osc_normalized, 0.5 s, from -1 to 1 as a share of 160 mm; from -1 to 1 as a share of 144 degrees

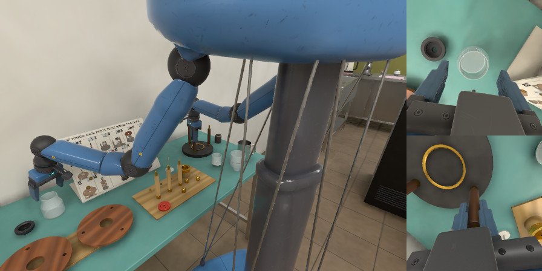R 621 11 119, 0 0 -100, -98 -19 0, 19. L 367 713 124, 25 24 -94, 70 -71 0, 82. Base. Camera -473 399 662, 84 -35 -41, -37 -93 1

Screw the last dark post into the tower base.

[0.002, 0.001, -0.002, 0.000, 0.000, -0.130, 0.28, 0.000, 0.000, 0.000, 0.000, 0.000, 0.000, -0.75, 0.000, 0.000, 0.000]
